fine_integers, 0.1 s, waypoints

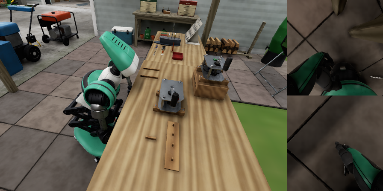R 379 -137 94, 4 75 -66, 19 -66 -73, 28, tips 55 104 74, 27 140 101, 4 153 102, -17 145 97, -40 123 85. L 179 376 271, 0 -88 -47, 0 -47 88, 21, tips 17 -22 107, 17 -72 108, 6 -44 74, -10 -40 66, -22 -39 59. Base. Camera 523 -846 1447, -12 77 -62, 98 19 5
37940,-13715,9403,-22927,-1937,-1466,2778,5538,10389,7411,2651,14046,10078,371,15288,10223,-1726,14511,9716,-3994,12275,8487,17871,37550,27133,20617,11,28,2112,1719,-2186,10686,1671,-7224,10773,647,-4373,7378,-1008,-3975,6579,-2161,-3944,5936,0,0,0

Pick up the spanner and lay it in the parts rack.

37852,-13758,10309,-22977,-1951,-1483,2724,5520,10455,7450,2694,14336,9699,527,15408,10189,-1720,14516,9711,-4003,12282,8477,17917,37507,27145,20645,14,7,1993,1710,-2272,10685,1627,-7152,10769,646,-4358,7366,-1006,-3964,6617,-2141,-3943,5862,52,-38,0
